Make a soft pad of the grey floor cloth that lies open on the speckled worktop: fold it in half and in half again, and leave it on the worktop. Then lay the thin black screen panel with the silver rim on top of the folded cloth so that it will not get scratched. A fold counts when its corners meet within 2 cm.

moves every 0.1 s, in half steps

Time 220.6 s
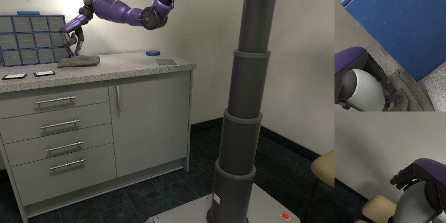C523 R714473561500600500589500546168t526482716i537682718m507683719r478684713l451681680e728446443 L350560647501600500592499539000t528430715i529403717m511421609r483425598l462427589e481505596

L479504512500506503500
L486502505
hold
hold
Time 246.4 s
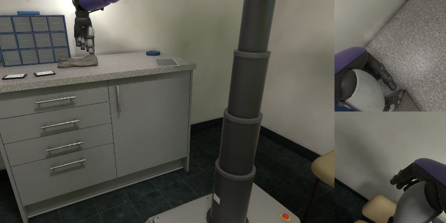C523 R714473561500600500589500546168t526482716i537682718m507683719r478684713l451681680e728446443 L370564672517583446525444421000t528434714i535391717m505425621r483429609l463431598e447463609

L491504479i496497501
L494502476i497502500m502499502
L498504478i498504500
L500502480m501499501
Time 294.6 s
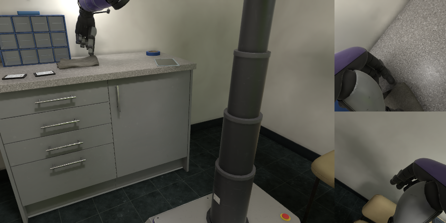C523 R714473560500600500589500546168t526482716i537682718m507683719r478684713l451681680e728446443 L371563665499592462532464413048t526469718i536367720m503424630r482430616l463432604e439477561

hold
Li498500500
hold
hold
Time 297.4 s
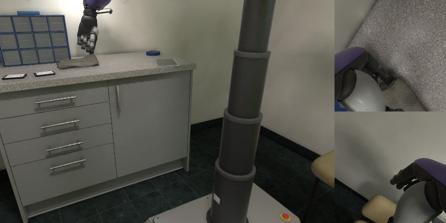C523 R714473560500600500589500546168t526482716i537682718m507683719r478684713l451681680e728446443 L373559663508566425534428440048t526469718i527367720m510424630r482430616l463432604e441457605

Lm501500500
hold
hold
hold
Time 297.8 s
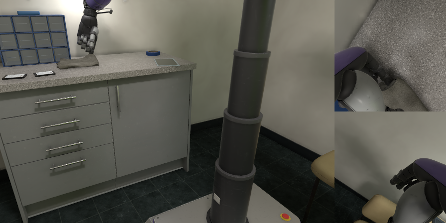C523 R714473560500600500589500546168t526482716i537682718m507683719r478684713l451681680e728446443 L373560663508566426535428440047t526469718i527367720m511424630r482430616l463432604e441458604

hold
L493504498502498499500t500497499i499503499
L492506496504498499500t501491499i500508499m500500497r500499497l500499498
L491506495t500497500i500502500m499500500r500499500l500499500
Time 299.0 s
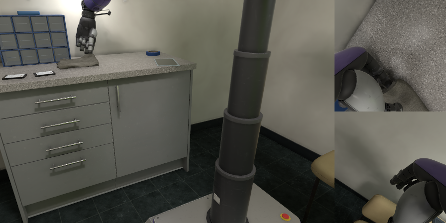C523 R714473560500600500589500546168t526482716i537682718m507683719r478684713l451681680e728446443 L371563661509568427535429439025t526454718i527381719m511425629r483429615l463431604e441458603

L494504505t500496500i499503500m500499501r500500501l500501500
L492504503i499500501l500501501
L491504505t499503502i499499502r500501503
L492506506t500499501
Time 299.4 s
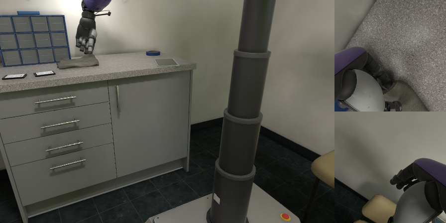C523 R714473560500600500589500546168t526481716i537682718m507683719r478684713l451681680e728446443 L371564662509568427535429439017t526448718i527386720m511424630r483430616l462432604e442457606

L492506506t500496500i500505500
L491506507t500496499i500504499
L489506506t501490497i501510497m500500496r500499496l501499497
L491506507t500498500i500503500m499500500r500499500l501500500
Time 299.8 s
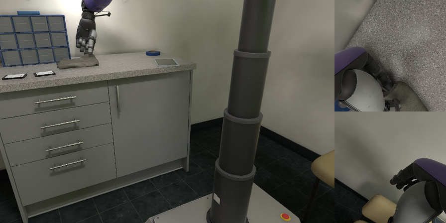C523 R714473560500600500589500546168t526482716i537682718m507683719r478684713l451681680e728446443 L370565663509568427535429439006t527441716i528394718m511424627r483429614l463431602e444455610

L491506507501502502500t500499501i500501501r500500501l501500501
L491506507i499499502
L489506509t500497500i500503500m500500501l500500501
L489506509t500496500i500505500
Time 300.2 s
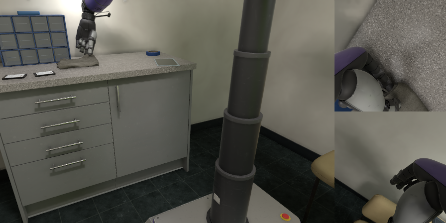C523 R714473560500600500589500546168t526482716i537682718m507683719r478684713l451681680e728446443 L370566664509568427534429438005t527441717i527395720m511424630r483430616l463432604e445454613

L490506510t500495500i501505500
L487508510i500505500
L487506510t500496500i501505500
Lt499496500i500505500
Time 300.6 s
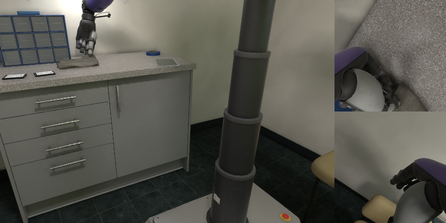C523 R714473560500600500589500546168t526481716i537682718m507683719r478684713l451681680e728446443 L370566664509568427534429438000t527436718i528401720m511424630r483430616l463432604e448451619

L486504508t500496500i501505500
L486504505501500502500t500495500i501506500
L489504506t500494500i501507500
Lt500493499i501508499
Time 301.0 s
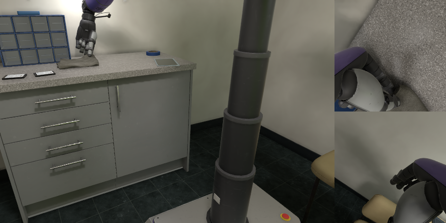C523 R714473560500600500589500546168t526481716i537682718m507683719r478684713l451681680e728446443 L369567665508568427535430438000t526435719i529404721m511424630r483430616l463432604e447452617

Lt500490497i501511497r500500499l501500499
Lt502475492i504524492m500500495r500499495l501499496
Lt503463486i506536485m500501494r500500495l501499495
Lt504459484i507539483m500501494r500500495l501499496
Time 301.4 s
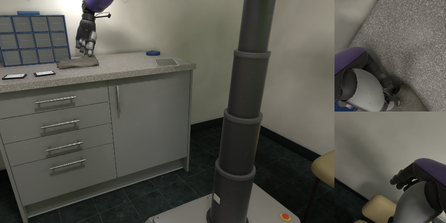C523 R714473560500600500589500546168t526482716i537682718m507683719r478684713l451681680e728446443 L369567665508568427535430438000t528434719i531407721m511424625r483429611l463431600e447452617

Lt503460484m500500494r500500495l501499496
Lm500500494r500499495l501499496
Lm500500495r500499495l501499496
L496502505498500501500m500500495r499499495l500499496
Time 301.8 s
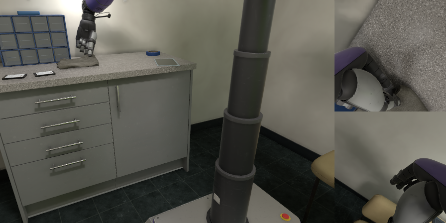C523 R714473560500600500589500546168t526482716i537682718m507683719r478684713l451681680e728446443 L369567665508568427535430438000t527434719i529407721m511424618r483429605l463429595e447452617

L508500507496500505500m501500495r499499495l500499496
L513500507495502506500m501499495r499499495l500499496
L515502503496502505500m500499496r500499496l500499497
L518502504495500504500m500498497r500498497l500499498
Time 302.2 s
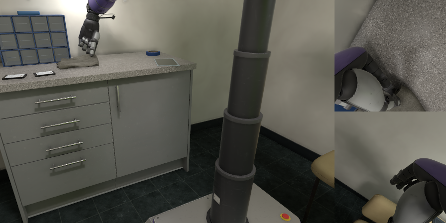C523 R714473560500600500589500546168t526482716i537682718m507683719r478684713l451681680e728446443 L372566666502567426539431439000t527434719i529407721m511423611r483428600l462428590e444460607

L518502504495498504500m500498498
L518500507495498504500r499497498l500499499
L516500505495500504500
L511500504497500502500
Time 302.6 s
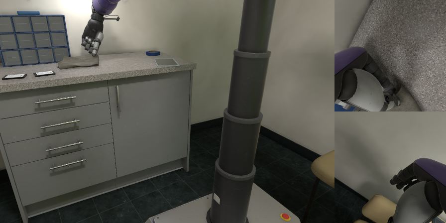C523 R714473560500600500589500546168t526482716i537682718m507683719r478684713l451681680e728446443 L376566667498565424543432441000t527434719i529407721m512422610r482425598l461427589e444463604

hold
hold
L498502501
hold
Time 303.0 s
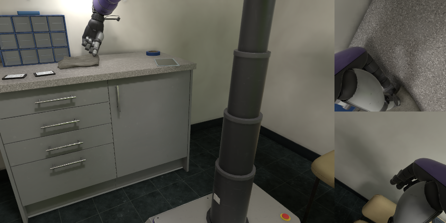C523 R714473560500600500589500546168t526482716i537682718m507683719r478684713l451681680e728446443 L376566667499564424543431442000t527434719i529407721m512422610r482425598l461427589e444463604

L500500497t503466487i505532487m500500502r500500502l501501502
L504498492t501479493i502517493m499501509r500505505l502503505
L504496492500498500500t499499498i498491500m499502515r500503509l502506510
L502496493t500497499i500496500m499502515r500503514l501503507
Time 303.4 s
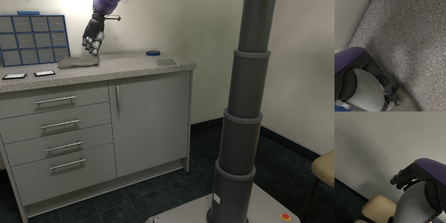C523 R714473560500600500589500546168t526482716i537682718m507683719r478684713l451681680e728446443 L377565666499565424543432441000t526433718i528402721m511424622r482429606l463432597e443464601

L501496494t500505499i499492499l500501505
L499496496t500503500i500500498m500500504r500500507l501500503
L499496498502500499500t501512500i499491498m500500503r500500503l501500503
L498496497506502501500t500504500i499495499l501500503
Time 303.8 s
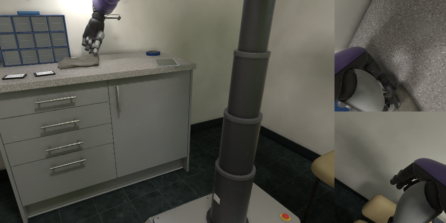C523 R714473560500600500589500546168t526482716i537682718m507683719r478684713l451681680e728446443 L378565666499565424543432441000t526438717i528399719m511424629r483430615l463432601e442465598

L496498495510504503500t500508500i498489500l501500503
L495498494512504503500t500503500i499496501
L495498496515504503500t500507500i499494501m500500499l500500502
L493500501515506503500t500503500i499497501l500500501
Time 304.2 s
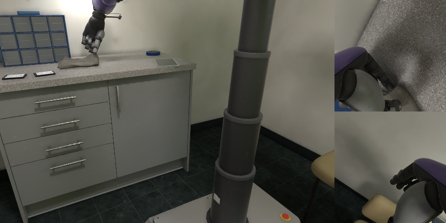C523 R714473560500600500589500546168t526482716i537682718m507683719r478684713l451681680e728446443 L377564666492574433543442431013t526446717i527391719m511423631r483430616l463432604e439469585

L492502503514506502500t500504500i499496500
L492504506514504502500
L489504509514504502500
L489504509513504500500
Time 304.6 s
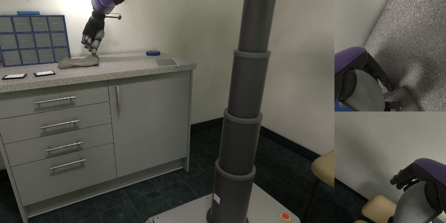C523 R714473560500600500589500546168t526482716i537682718m507683719r478684713l451681680e728446443 L375565669487580442541451423017t526449717i527389719m511423630r483430616l463432604e438472575

L491490507508502501500
L494474505
L497460502506496501500i500499500
L498458494510492500500m499501500
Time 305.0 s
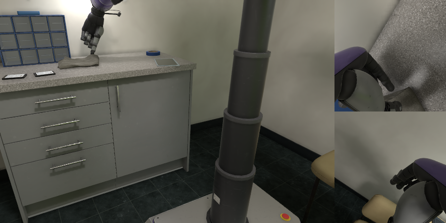C523 R714473561500600500589500546168t526482716i537682718m507683719r478684713l451681680e728446443 L374559670487584447543456421017t526449717i527389719m511423630r483430616l463432604e437472572

L498460484514488499500i501499500
L500466477520482500500
L504470472523480500500m499500499
L505474468524478499500
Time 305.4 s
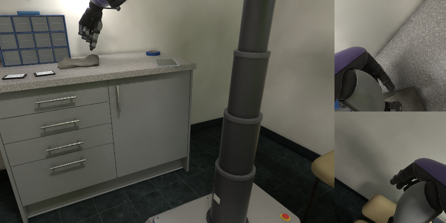C523 R714473560500600500589500546168t526482716i537682718m507683719r478684713l451681680e728446443 L375551667491592461554472421017t526449717i528389719m510424630r483430616l463432604e437476557

L502478463524476499500i500499500m499500499
L496482455522476498500i501499500m498500500
L482488443519474498500
L470494432516470498500i501499500m498500500
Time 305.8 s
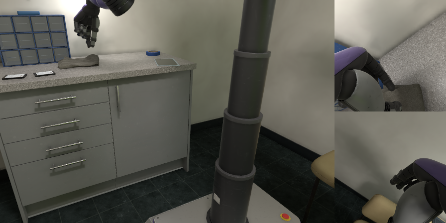C523 R714473560500600500589500546168t526482716i537682718m507683719r478684713l451681680e728446443 L374547657495597478569487429017t526449717i530389719m508423631r483430616l463432604e443484539

L463500420513468497500i501498501
L459500415512468499500
L458500413512468499500m498501499
L457500415512468499500
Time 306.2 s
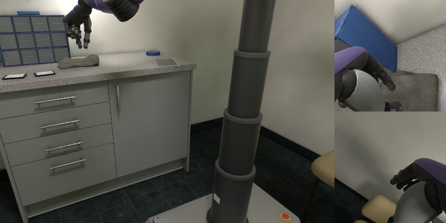C523 R714473560500600500589500546168t526482716i537682718m507683719r478684713l451681680e728446443 L366546640500599489584494446017t526449717i531388720m507423630r483430616l463432604e451490525

L458502416510468500500i501500500
L458502416510468500500m498500500
L465504426508472501500i501499500
L472502441507478502500m498500500
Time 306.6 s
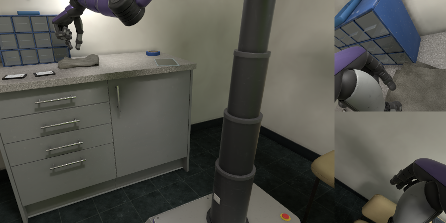C523 R714473560500600500589500546168t526482716i537682718m507683719r478684713l451681680e728446443 L359546625501600499593498464017t526449717i533389720m506423630r483430616l463432604e458494516

L483502465503486500500i501499500m498500500
Lm497501500
hold
hold
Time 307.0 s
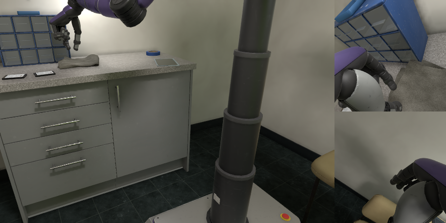C523 R714473560500600500589500546168t526482716i537682718m507683719r478684713l451681680e728446443 L357546621501600501595499470016t526449717i535389719m504424631r483430616l463432604e459495514

L488504504503490498500t500504500i502496500
L476506508509480495500t500512500i501487500
L470510513512476493500t501520500i500479500
L469514516514472492500t500524500i498474500
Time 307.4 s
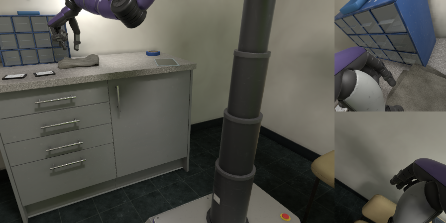C523 R714473560500600500589500546168t526482716i537682718m507683719r478684713l451681680e728446443 L353547623504600507598497482034t526461718i537376720m503424630r483430616l463432604e459496519

L468514517517470492500t500518500i498481500
L469512516515470493500
L468510514515470493500i497497500
L469512516514470495500i497499500
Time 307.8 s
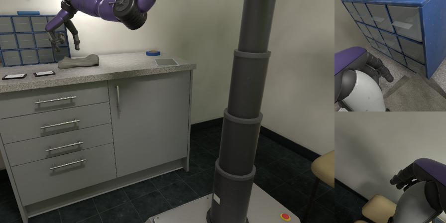C523 R714473560500600500589500546168t526482716i537682718m507683719r478684713l451681680e728446443 L346550628510597524599488507062t526479718i534357720m502424630r483430616l463432604e459499529

L469514516514470495500i497500500m501500500
L468512517515470496500
L468514514514470495500r499500500
L471514515514470495500
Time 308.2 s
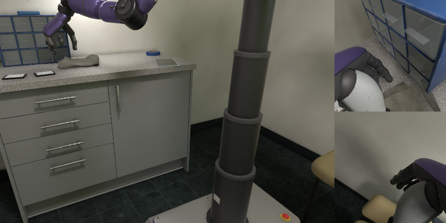C523 R714473560500600500589500546168t526482716i537682718m507683719r478684713l451681680e728447443 L340552633510592537594479527062t526479718i532357720m503424630r482430616l462432604e459500539

L473518514512472496500i499500500
L477522513510478497500
L481526512507484499500
L485528507503490500500i498501500
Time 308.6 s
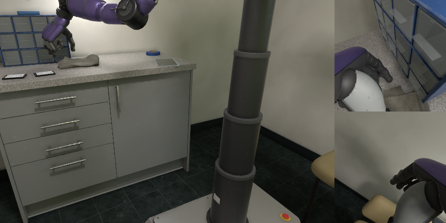C523 R714473560500600500589500546168t526482716i537682718m507683719r478684713l451681680e728446443 L336556637507589546589473538062t526479718i532357720m504424630r482430616l462432604e459501547

L491530505501494502500
L494530505501496502500i500501500
L494530505i500501500
L494532502
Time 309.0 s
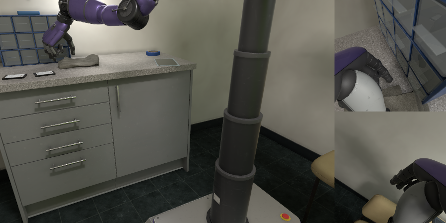C523 R714473560500600500589500546168t526482716i537682718m507683719r478684713l451681680e728446443 L335563638507588547588472540062t526479718i531357720m504424630r482430616l462432604e459501549

L494530502
L496528501
L497516500
L499506498i499501500
